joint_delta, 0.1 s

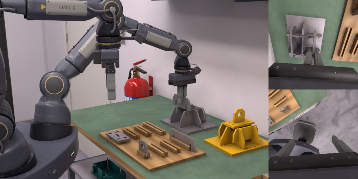R joints -36 13 -5 92 -16 86 14, 383 -100 307, 0 0 -100, 34 -94 0, 110. L joints 22 36 -5 68 -16 68 -66, 515 470 119, 0 0 -100, -71 -70 0, 6. Torso joints 528. Base. Camera 704 -1080 575, -24 94 -25, 97 24 -2

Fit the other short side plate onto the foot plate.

L499502500499500499501494
